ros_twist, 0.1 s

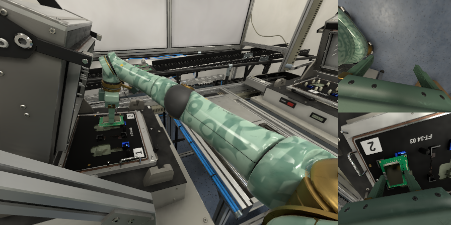R 707 -206 940, 8 20 -98, -92 38 0, 52. L 40 473 559, 0 0 -100, 27 96 0, 110. Base. Head -42 33. Camera 184 -59 1276, 62 -56 -55, -67 -74 0

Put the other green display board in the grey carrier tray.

right_twist: {linear: {x: 0.001, y: 0.001, z: -0.006}, angular: {x: 0.00, y: 0.00, z: 0.00}}
right_gripper: {position: 0.052}
left_twist: {linear: {x: 0.000, y: 0.000, z: 0.000}, angular: {x: 0.00, y: 0.00, z: 0.00}}
left_gripper: {position: 0.110}
cmd_vel: {linear: {x: 0.000, y: 0.000}, angular: {z: 0.00}}
head: {pan: 0.00, tilt: 0.00}
